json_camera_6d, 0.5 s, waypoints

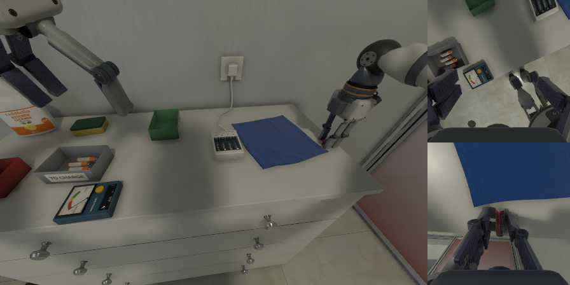R 361 -11 491, 0 76 65, -18 -64 75, 27. L -173 -52 212, 7 62 78, 95 20 -24, 120. Camera 328, 0 -76 -65
{"right": {"position": [0.361, -0.011, 0.491], "rotation": [-0.983, 0.119, -0.141, -0.184, -0.637, 0.748], "gripper": 0.027}, "left": {"position": [-0.173, -0.052, 0.212], "rotation": [0.302, -0.762, 0.573, 0.951, 0.198, -0.238], "gripper": 0.120}}

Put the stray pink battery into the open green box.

{"right": {"position": [0.361, -0.010, 0.492], "rotation": [-0.983, 0.118, -0.142, -0.185, -0.638, 0.748], "gripper": 0.009}, "left": {"position": [-0.172, -0.052, 0.212], "rotation": [0.302, -0.762, 0.573, 0.951, 0.198, -0.237], "gripper": 0.120}}
